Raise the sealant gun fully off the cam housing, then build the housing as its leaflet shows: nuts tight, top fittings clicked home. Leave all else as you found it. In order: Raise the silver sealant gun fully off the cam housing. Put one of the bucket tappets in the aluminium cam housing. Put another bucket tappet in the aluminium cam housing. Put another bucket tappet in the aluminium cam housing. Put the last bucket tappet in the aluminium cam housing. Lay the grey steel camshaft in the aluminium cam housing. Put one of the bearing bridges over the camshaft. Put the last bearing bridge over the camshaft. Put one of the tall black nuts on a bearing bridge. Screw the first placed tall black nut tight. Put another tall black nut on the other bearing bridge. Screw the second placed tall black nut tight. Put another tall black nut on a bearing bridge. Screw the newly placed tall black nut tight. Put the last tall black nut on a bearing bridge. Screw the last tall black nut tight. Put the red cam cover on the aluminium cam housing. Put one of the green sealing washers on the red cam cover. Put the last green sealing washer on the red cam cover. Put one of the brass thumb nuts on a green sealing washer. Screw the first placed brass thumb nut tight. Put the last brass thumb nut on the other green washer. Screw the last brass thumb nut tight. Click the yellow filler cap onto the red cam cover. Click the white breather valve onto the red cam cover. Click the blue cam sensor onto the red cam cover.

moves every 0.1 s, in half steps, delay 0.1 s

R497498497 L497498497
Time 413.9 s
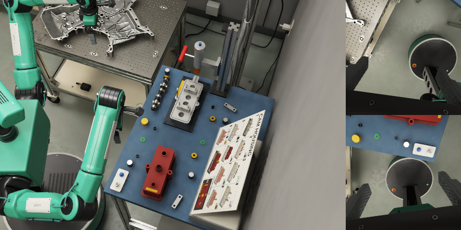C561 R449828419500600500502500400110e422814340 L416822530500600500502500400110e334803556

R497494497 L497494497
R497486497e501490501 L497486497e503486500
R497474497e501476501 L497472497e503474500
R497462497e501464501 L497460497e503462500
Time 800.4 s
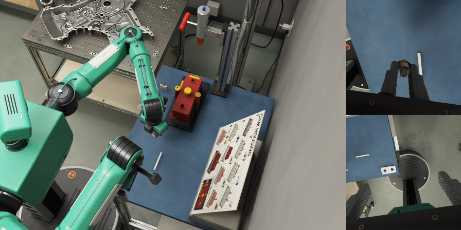C561 R468785351500600500466500406110e414771287 L482881441500600499579500439017e453832528

L570474580501480499500
L565474579501480499500
L558476575501480499500
L553480569501482499500
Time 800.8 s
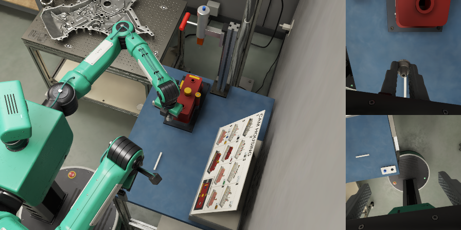C561 R468785351500600500466500406110e414771287 L497877458500600500587500451017e445831534

L546486559501484499500
L540490551501486499500
L534496542500488500500
L527502532500490500500
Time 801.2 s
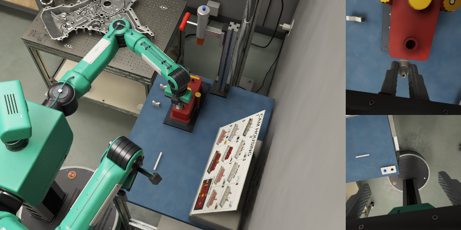C561 R468785351500600500466500406110e414771287 L506874471500600500592500462017e441830536

L517508523
L510514513501496499500
L503512506
L500506500
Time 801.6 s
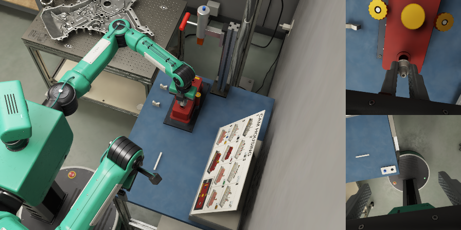C561 R468785351500600500466500406110e414771287 L510877475500600500594500466017e441831537

hold
L496500499
L496498499
hold
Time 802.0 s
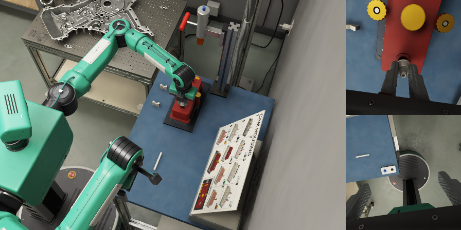C561 R468785351500600500466500406110e414771287 L510878475500600500594500466017e441831537

hold
hold
hold
L497496497
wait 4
L497502500
L497506500
L496508499
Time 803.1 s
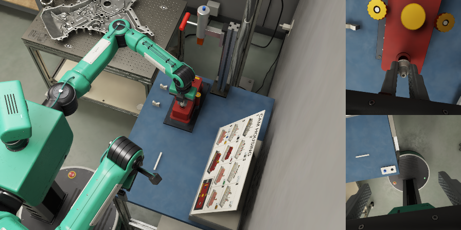C561 R468785351500600500466500406110e414771287 L510878475500600500594500466017e441831537

L496506499
L496506499
L496508499
L497508500
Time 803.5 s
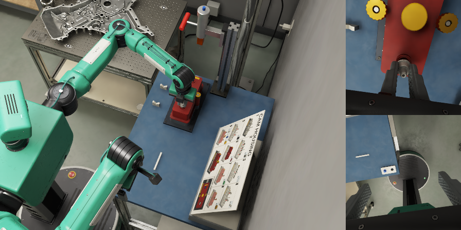C561 R468785351500600500466500406110e414771287 L510880475500600500594500466017e441831537

L496508499
L496512499
L496510499
L496508499
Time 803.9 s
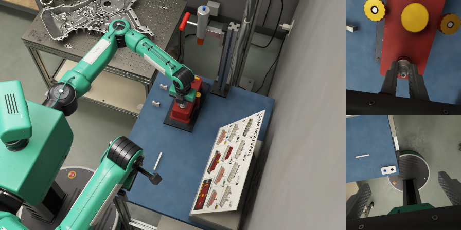C561 R468785351500600500466500406110e414771287 L510882475501600500594499466017e440831537

L496508499
L494512497
L494514497
L499498499
